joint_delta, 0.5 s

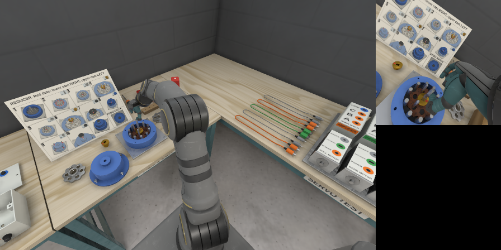R joints 26 28 10 89 30 34 -32, 590 -88 149, 1 25 -97, 100 -5 0, 29, tips 13 10 91, 13 68 92, 5 37 62. Torso joints 515. Base. Camera 0 104 670, 52 -47 -71, -67 -75 0

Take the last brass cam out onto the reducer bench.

R538582550543545386402501t500500500i500500500m500500500 B500500500
